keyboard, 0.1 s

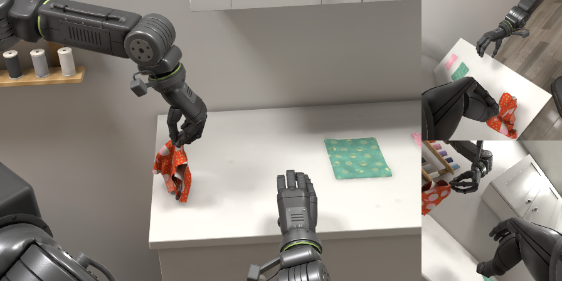R 104 684 758, 5 49 87, -4 -87 49, 54, tips 12 6 105, 18 73 105, 3 73 105, -11 73 102, -23 75 92. L -85 616 846, -32 95 4, -94 -32 12, 0, tips 11 -34 104, 16 -40 105, 3 -44 105, -11 -38 102, -23 -40 92. Camera 1606, -3 59 81, 100 4 0

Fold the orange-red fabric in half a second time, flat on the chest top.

R> r2 s4 j4 z8 little -1 2 0 L> d6 r4 s1 l1
